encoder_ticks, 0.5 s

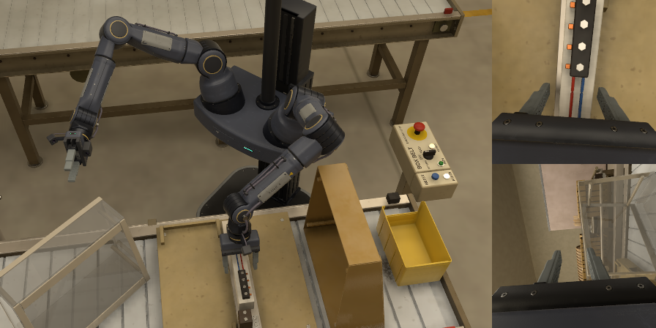R joints 35 52 35 80 90 33 -59, 724 -200 331, 80 59 1, 1 1 -100, 40. L joints 27 49 31 82 -66 57 75, 588 326 138, 18 18 -97, 71 -71 0, 76. Torso joints 530. Camera 1305 833 1628, -54 -37 -76, -59 81 2
2449,2640,2448,2956,3069,2428,1378,40,2356,2606,2397,2977,1295,2699,2901,76,530

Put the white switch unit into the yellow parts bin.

2449,2640,2448,2956,3069,2428,1378,40,2353,2606,2395,2977,1293,2701,2903,36,530
